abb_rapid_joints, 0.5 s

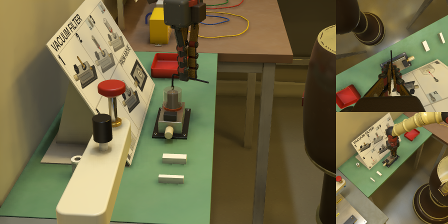R joints -39 7 40 90 0 46 -129, 439 331 134, -2 -3 -100, 20 98 -3, 3. Torso joints 255. Camera 76 1458 616, 31 -84 -44, -94 -34 -1
MoveAbsJ [-39.1,6.6,39.7,89.9,-0.5,45.7,-129.2], vmax, fine, tool0;
g_MoveTo 2.6;
Set_torso [255.0];

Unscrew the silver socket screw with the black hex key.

MoveAbsJ [-38.4,5.6,40.1,91.4,-1.6,44.6,-150.5], vmax, fine, tool0;
g_MoveTo 0.0;
